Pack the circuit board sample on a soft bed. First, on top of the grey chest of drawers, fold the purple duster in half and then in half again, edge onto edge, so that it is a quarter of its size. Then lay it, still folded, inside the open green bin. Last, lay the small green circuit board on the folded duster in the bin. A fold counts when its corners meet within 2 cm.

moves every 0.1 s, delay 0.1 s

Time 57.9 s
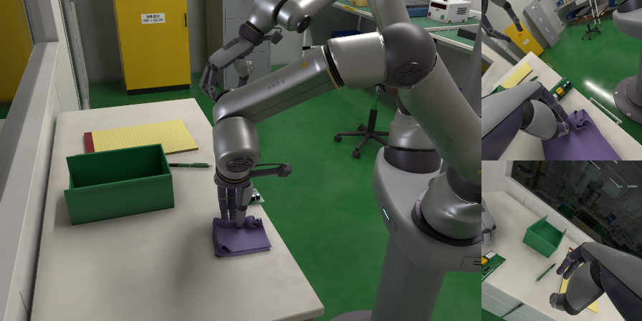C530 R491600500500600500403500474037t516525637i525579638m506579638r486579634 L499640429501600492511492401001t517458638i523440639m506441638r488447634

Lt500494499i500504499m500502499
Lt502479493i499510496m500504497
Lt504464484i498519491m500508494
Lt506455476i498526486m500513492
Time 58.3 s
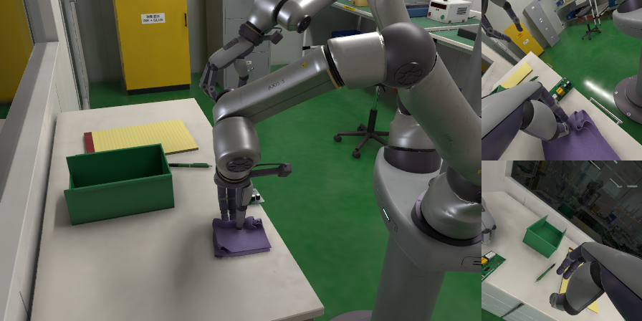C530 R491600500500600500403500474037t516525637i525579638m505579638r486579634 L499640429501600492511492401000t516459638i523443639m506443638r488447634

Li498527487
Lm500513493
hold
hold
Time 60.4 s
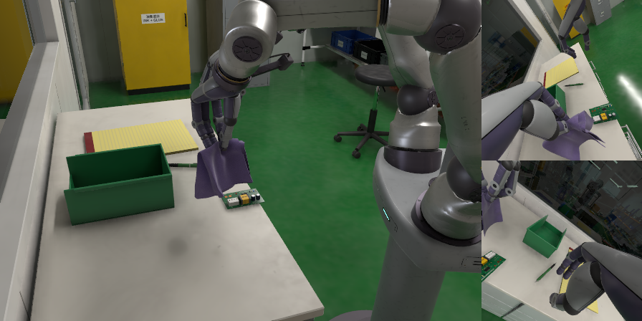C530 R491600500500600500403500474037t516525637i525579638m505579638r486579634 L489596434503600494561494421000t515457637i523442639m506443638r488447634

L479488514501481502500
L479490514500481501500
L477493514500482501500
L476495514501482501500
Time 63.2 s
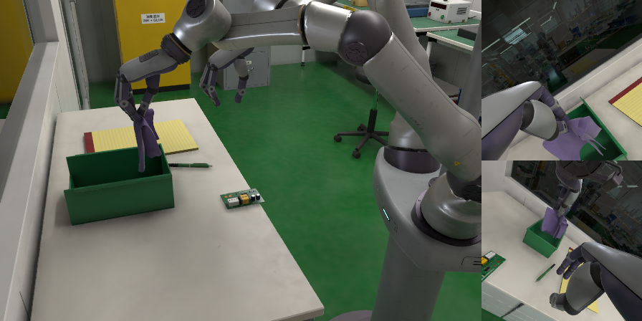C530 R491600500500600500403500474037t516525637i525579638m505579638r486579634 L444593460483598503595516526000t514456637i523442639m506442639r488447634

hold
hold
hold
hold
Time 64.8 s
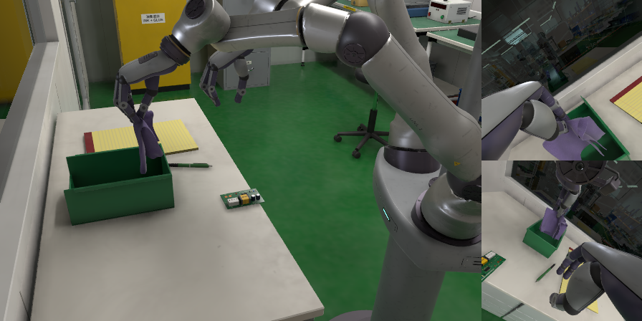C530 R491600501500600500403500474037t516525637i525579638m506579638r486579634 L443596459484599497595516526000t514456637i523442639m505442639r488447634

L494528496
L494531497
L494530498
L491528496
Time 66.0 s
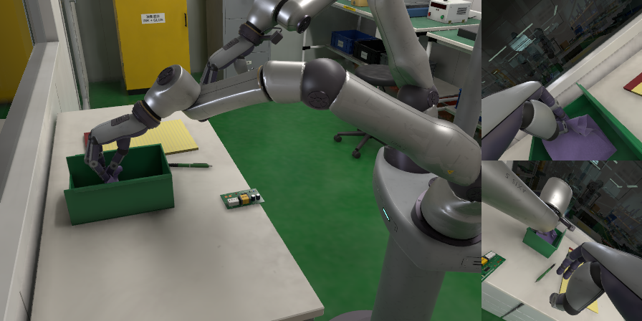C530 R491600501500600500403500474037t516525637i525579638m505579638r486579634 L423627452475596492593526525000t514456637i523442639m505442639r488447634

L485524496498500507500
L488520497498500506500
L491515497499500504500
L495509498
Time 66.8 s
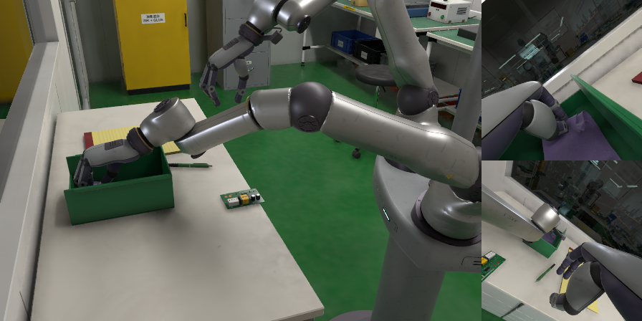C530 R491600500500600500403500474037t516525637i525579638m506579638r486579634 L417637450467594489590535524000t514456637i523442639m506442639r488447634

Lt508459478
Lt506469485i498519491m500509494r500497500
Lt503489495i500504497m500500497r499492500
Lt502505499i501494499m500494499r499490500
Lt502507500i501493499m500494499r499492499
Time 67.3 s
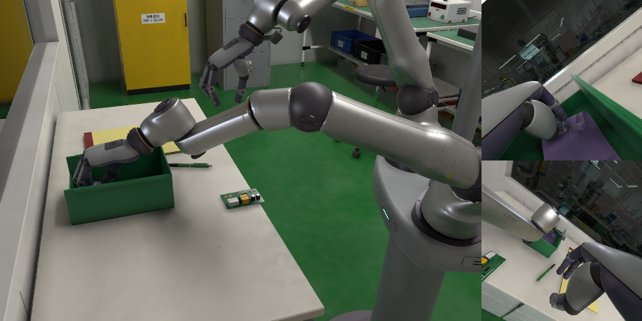C530 R491600500500600500403500474037t516525637i525579638m506579638r486579634 L417637450466594489590535524000t514456636i523441639m506440638r488442634

Lt503508501i501493499m500494500r499494500
Lt501505501i500496500m500497500
Lt500501500i500499500m500500501r500498500
L500499500t500503500i500498500m500498500r500496500
L500494500t500505500i500496500m500495500r499494500
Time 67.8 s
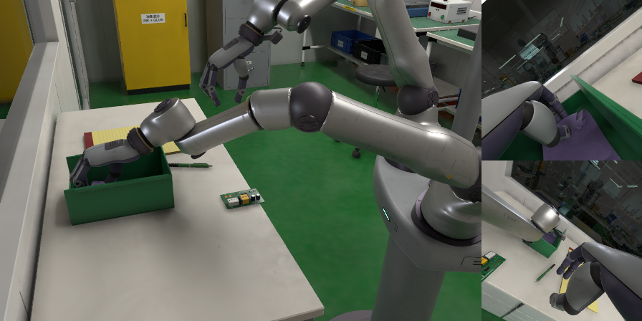C530 R491600500500600500403500474037t516525637i525579638m505579638r486579634 L417637450466594489590535524013t517463637i524434638m505434638r487434634

L501487500
L503481501
L505476502500501499500
L509473503502502497500
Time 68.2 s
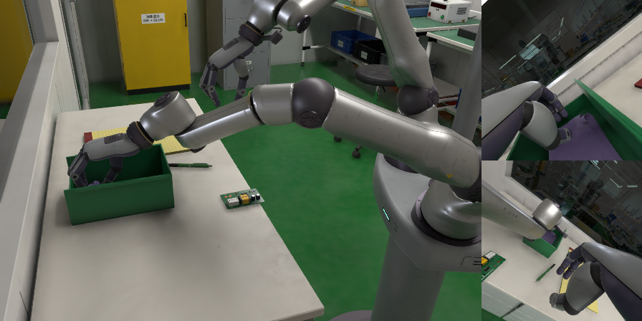C530 R491600500500600500403500474037t516525637i525579638m506579638r486579634 L418632450466594490590535525021t517467637i524430638m505429638r486429634

L513470504503503495500t500503500i500497500m500498500r500497500
L516470505503504494500t500509500i501491500m500492500r499492500
L517472505503503494500t500510500i501490500m500491500r499491500
L515476504503503496500
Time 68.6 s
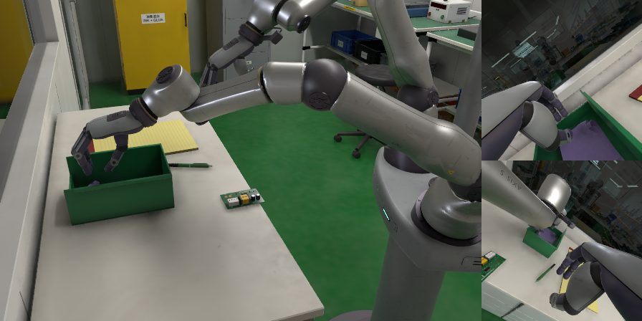C530 R491600500500600500403500474037t516525637i525579638m506579638r486579634 L424618452473596495594528521032t517473637i525424638m506424638r486423634

L512480504502503497500
L507489502
hold
L500500499
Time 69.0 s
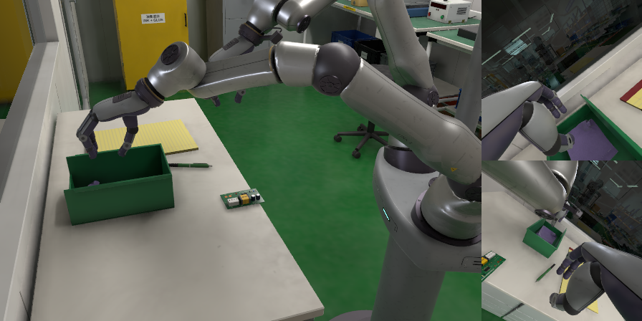C530 R491600501500600500403500474037t516525637i525579638m506579638r486579634 L428611454476597498595524519042t517478637i525419638m505420638r486419634

hold
L501500499501501500500
L510500499500506497500
L520500498499512494500
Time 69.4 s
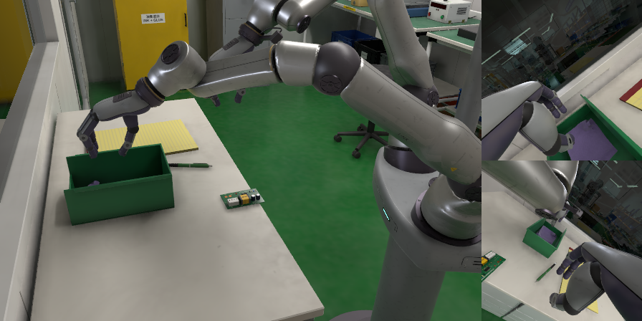C530 R491600501500600500403500474037t516525637i525579638m505579638r486579634 L429612454476597499595524519042t517478637i525419638m505420638r486419634

L525500498499516492500
L526500497499517491500
L527500498498516492500
L528500499497517492500
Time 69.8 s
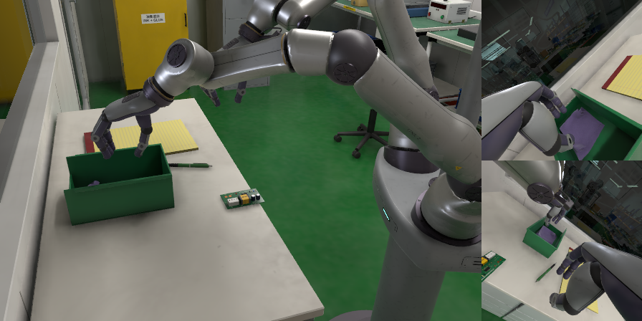C530 R491600501500600500403500474037t516525637i525579638m505579638r486579634 L439612453486599501599514497042t517478637i525419638m505419638r486419634

L528500499497517492500
L528500499498517493500
L529499498497518494500
L530500498497518494500
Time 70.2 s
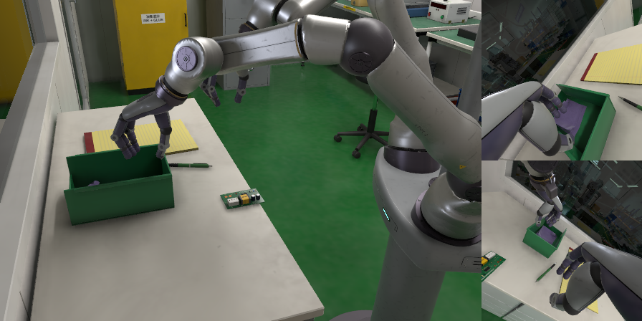C530 R491600500500600500403500474037t516525637i525579638m505579638r486579634 L453612452497600499595502469042t517478637i525419638m506419638r486419634

L530500498497518495500
L530500498498518496500
L530500498498518497500
L531501497499518497500
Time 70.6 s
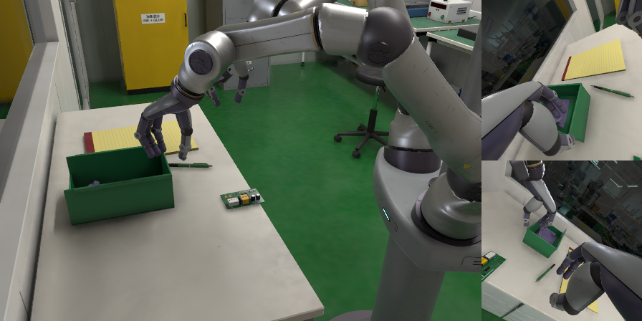C530 R491600500500600500403500474037t516525637i525579638m506579638r486579634 L466611451502600494583495445042t517478637i525419638m506419638r486419634

L531501497499518498500
L531502497500519499500
L532504497501519499500
L530507497502518499500
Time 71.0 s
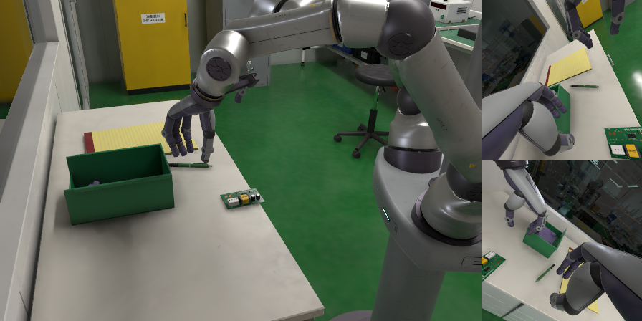C530 R491600501500600500403500474037t516525637i525579638m505579638r486579634 L478612450501600493567494426042t517478637i525419638m505419638r486419634

L529510498502518500500
L527514497503518500500
L525517496504518499500
L522521497504517499500
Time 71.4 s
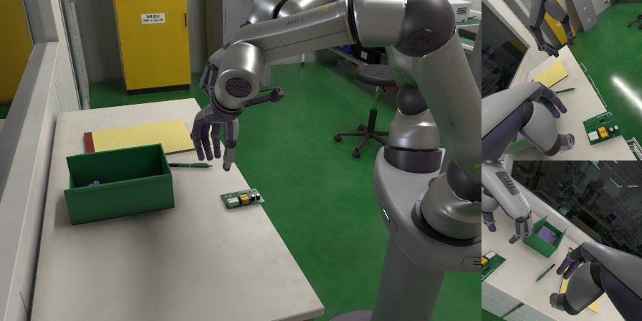C530 R491600500500600500403500474037t516525637i525579638m505579638r486579634 L492617449499600497542497409042t517478637i525419638m505419638r486419634

L522526498502511499500
L521528498501505499500
L518524498
L514519498
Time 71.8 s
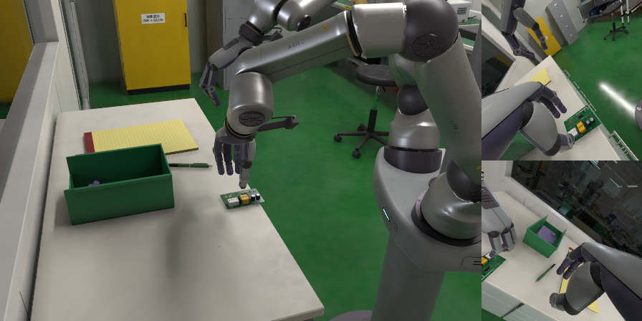C530 R491600501500600500403500474037t516525637i525579638m505579638r486579634 L500626448500600500529500404042t517478637i525419638m505419638r486419634

L508511499
hold
hold
L500500500
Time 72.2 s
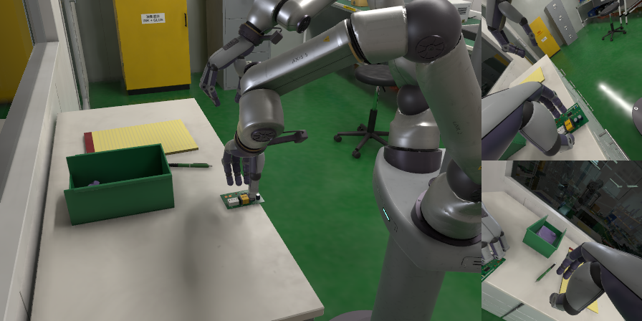C530 R491600500500600500403500474037t516525637i525579638m505579638r486579634 L504632448500600500529500404042t517478637i525419638m505419638r486419634

L500501501
L500509504500498500500
L499517506500497500500
L499519505
L500515502
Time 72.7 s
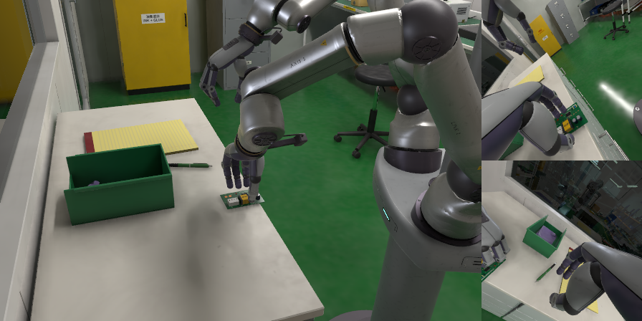C530 R491600500500600500403500474037t516525637i525579638m505579638r486579634 L504635449500600500531500405042t517478637i525419638m506419638r486419634

L500508500
hold
hold
L500500500t500497500i500502500m500503500r500503500
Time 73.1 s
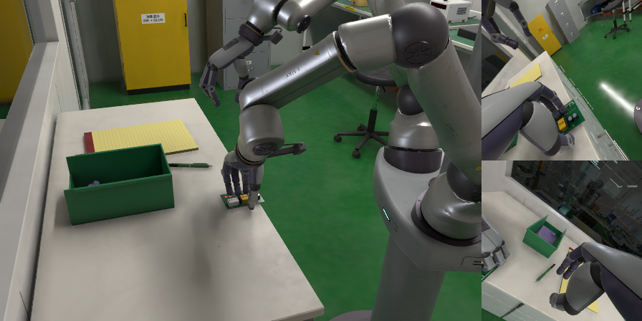C530 R491600500500600500403500474037t516525637i525579638m505579638r486579634 L504639449500600500531500405042t517478637i525419638m506420638r486419634

Lt500495500i500504500m500505500r500505500
Lt500495500m500505500r500505500
Lt500496500i500504500m500505500r500505500
Lt500496500i500504500m500505500r500505500
Li500504500m500505500r500505500
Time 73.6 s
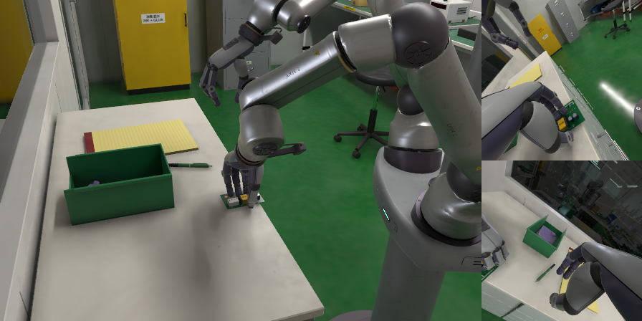C530 R491600500500600500403500474037t516525637i525579638m505579638r486579634 L504639450500600500531500405032t517473637i525423638m506425638r486424634

Lt500496500i500504500m500505500r500505500
Lt500496500i500504500m500505500r500505500
Lt500496500i500504500m500505500r500505500
Lt500501500i500504500m500499500r500506500
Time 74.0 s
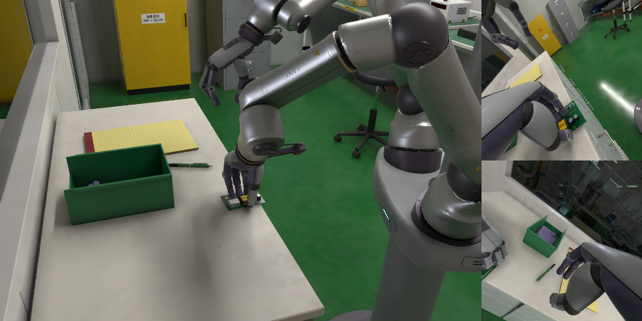C530 R491600500500600500403500474037t516525637i525579638m506579638r486579634 L504639450500600500531500405023t517469637i524429638m506431638r487431634

Li500504500m500499499r500501500
Lt500495499i500501500m500502499r500501499
Lt500488498i500502499m500505499r500502499
Lt500484496i500504498m500506499
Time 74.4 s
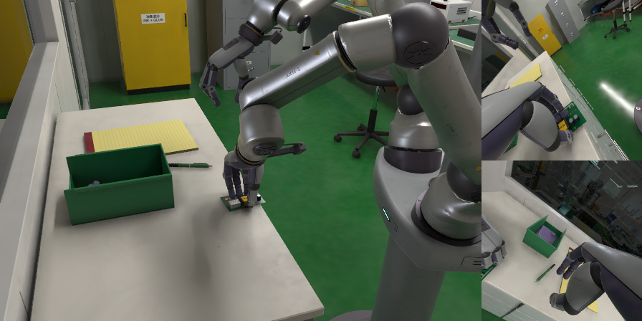C530 R491600500500600500403500474037t516525637i525579638m505579638r486579634 L504639450500600500531500405022t517470637i524431638m506432638r487433634

Lt500485496i500506498
Li499507498m500506498
hold
Lr500503499
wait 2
L500493500
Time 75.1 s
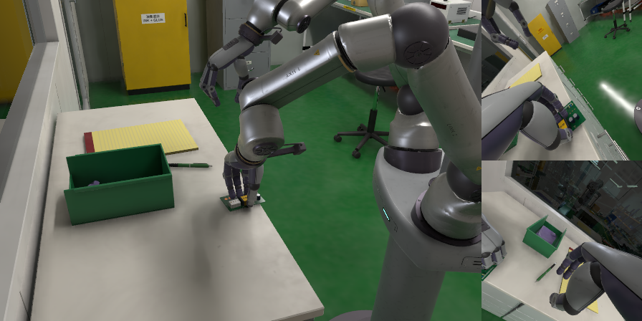C530 R491600500500600500403500474037t516525637i525579638m506579638r486579634 L504639450500600500531500405020t518468637i524430638m505432638r487434634

L500485500
L498476500
L496471500500499500500
L492466500500495500500
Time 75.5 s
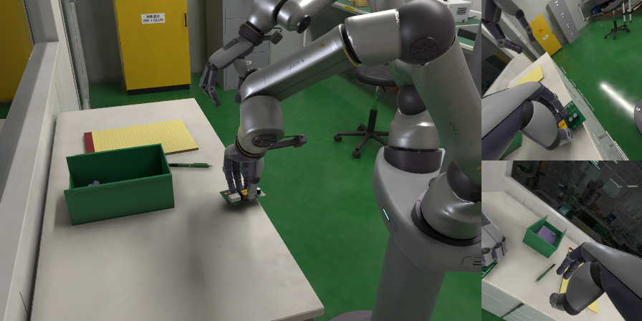C530 R491600500500600500403500474037t516525637i525579638m506579638r486579634 L504634450500600500531500405020t518468637i524430638m505432638r487434634

L486464501500491500500
L482464502500487500500
L478467501500484500500
L473472501500483500500
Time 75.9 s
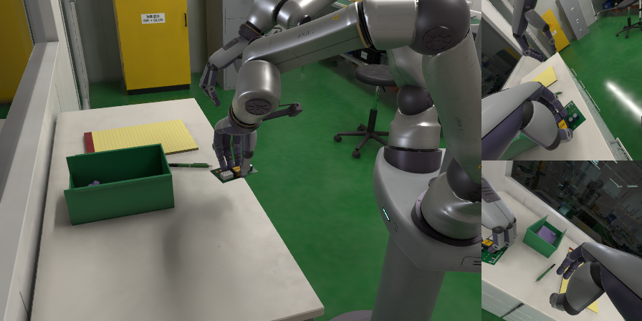C530 R491600500500600500403500474037t516525637i525579638m505579638r486579634 L497617450500600500546500411020t518468637i524430638m505432638r487434634

L467479502500482500500
L463489503500482500500
L460496502500482501500
L460500502500483501500
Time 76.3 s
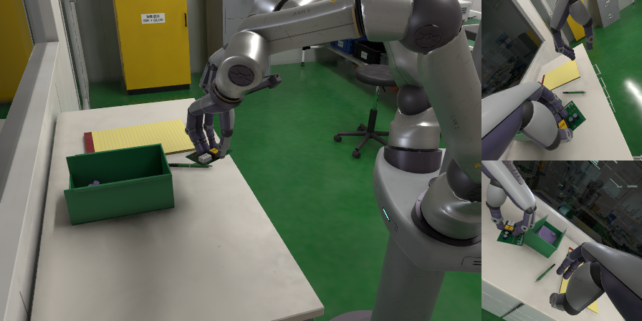C530 R491600500500600500403500474037t516525637i525579638m505579638r486579634 L482609451501600500568499426020t518468637i524430638m506432638r487434634

L460501502500483501500t498486496m500506497
L459502502500482501500
L460502502500482501500
L459502502500482501500
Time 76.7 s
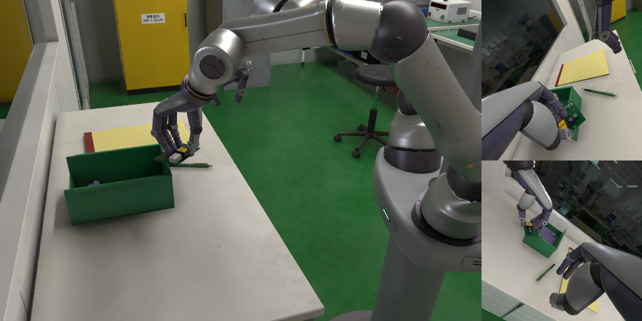C530 R491600500500600500403500474037t516525637i525579638m505579638r486579634 L467609452501600500582500443020t517468637i524431638m505432638r487434634

L459502502500482501500
L460503502500482503500
L461503502500483506500
L463505502501484508500
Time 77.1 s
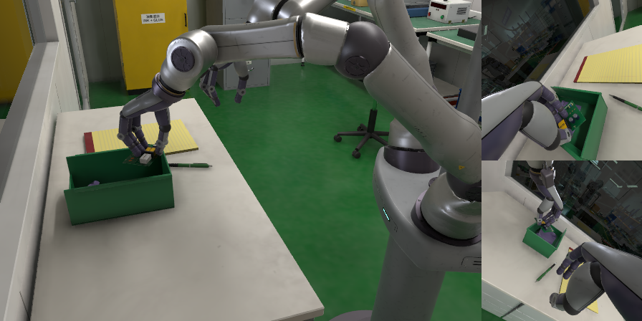C530 R491600501500600500403500474037t516525637i525579638m505579638r486579634 L449610453499600501595501468020t517468637i524431638m505432638r487434634

L465508502502485509500
L472511501502490509500
L479512501501496508500
L488509500500499505500
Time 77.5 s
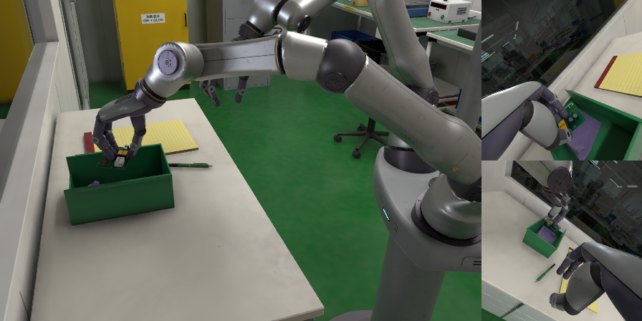C530 R491600501500600500403500474037t516525637i525579638m505579638r486579634 L434613453488599502599513488020t517468637i524431638m505433638r487434634

hold
hold
L500500500500500501500
hold
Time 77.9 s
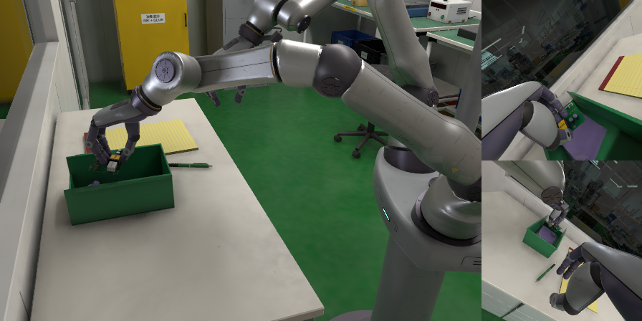C530 R491600501500600500403500474037t516525637i525579638m506579638r486579634 L431615454483599502598517489020t517468637i524431638m505433638r487434634

L500500500
L500501500
L500509501500495499500
L500517502501489497500
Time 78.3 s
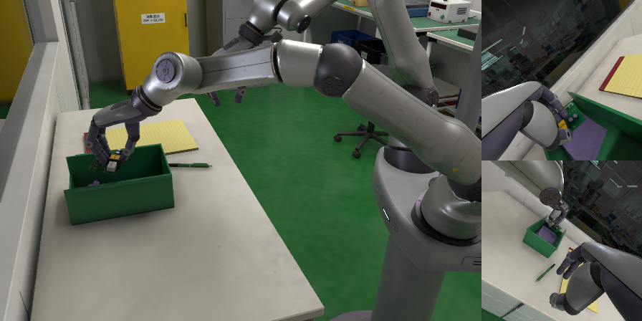C530 R491600500500600500403500474037t516525637i525579638m506579638r486579634 L431615454483598502598517489020t517468637i524431638m505433638r487434634

L500521503502486496500
L499521502502485496500
L499522501501485496500
L499523501501486496500
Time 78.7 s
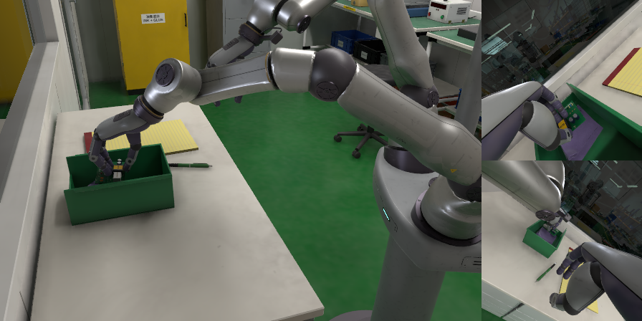C530 R491600500500600500403500474037t516525637i525579638m505579638r486579634 L431623454488599501599512508020t517468637i524431638m505433638r487434634

L500522500501491498500
L500520500
L500515500500499500500
L500512500
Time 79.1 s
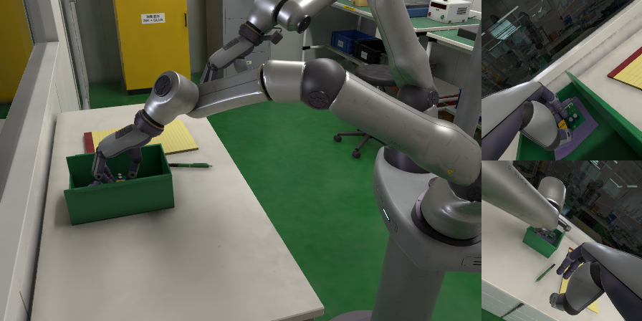C530 R491600500500600500403500474037t516525637i525579638m506579638r486579634 L431633455491600501597509522020t517468637i524431638m505433638r487434634

L500507500
hold
hold
hold
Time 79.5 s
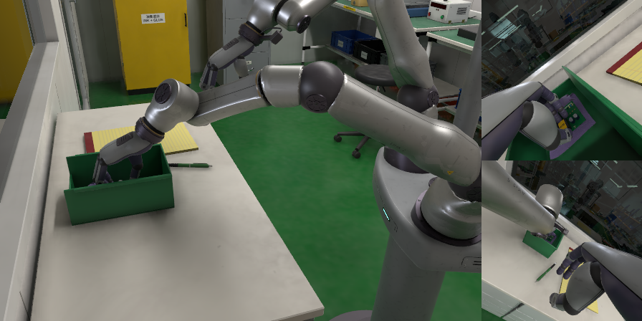C530 R491600500500600500403500474037t516525637i525579638m505579638r486579634 L431636455491600501597508523020t517468637i524431638m505433638r487434634

Lt499493498i500503499m500503499r500501500
L500499500t501500500i500499500m500501500r500501500
Lt500501500m500499500r500499500
Lt500501500i500498500m500498500r500498500
Lt499502500i500498500m500497500r500497500
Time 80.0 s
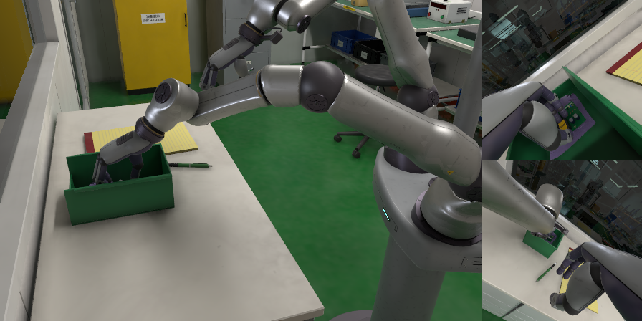C530 R491600500500600500403500474037t516525637i525579638m506579638r486579634 L431636455491600501597508523023t518470637i524429638m506432638r487434634

Lt499502500i500497500m500497500r500497500
Lt499504500i500495500m500493500r499491500
Lr499491500
Lt500502500
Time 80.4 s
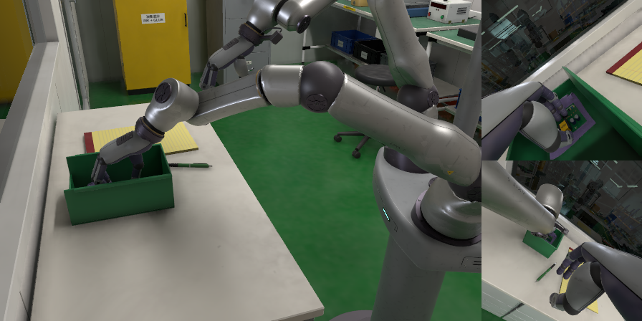C530 R491600500500600500403500474037t516525637i525579638m506579638r486579634 L431636455491600501597508523033t517474637i525424638m506425638r486425634

hold
L500495500t500502500i500498500m500498500r500498500
L500487500
L501478500500500501500
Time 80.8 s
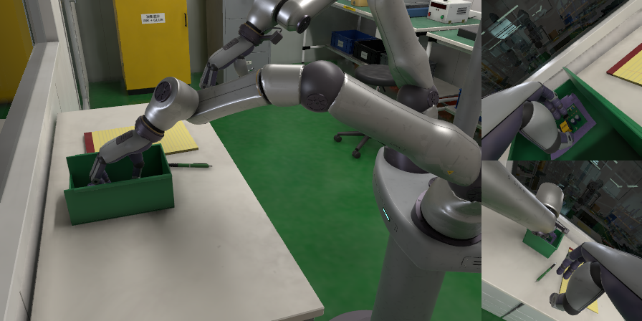C530 R491600500500600500403500474037t516525637i525579638m506579638r486579634 L431634455491600501597508523036t517475637i525423638m506422638r486422634

L501470500500500502500
L502462499500500504500
L504456500501500505500
L512455499500500502500
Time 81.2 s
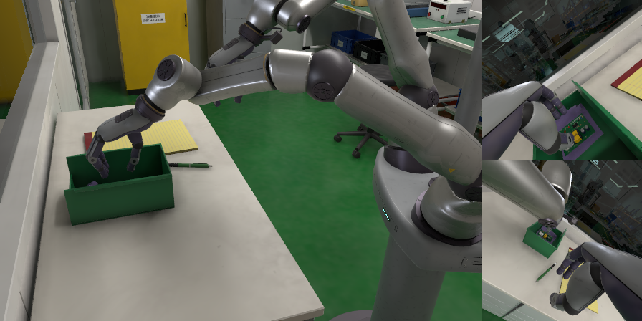C530 R491600500500600500403500474037t516525637i525579638m506579638r486579634 L432620454487599501597513523038t517476637i525422638m505422638r486421634

L524458497500500496500
L535465496499500494500
L542475495499500496500
L544481495
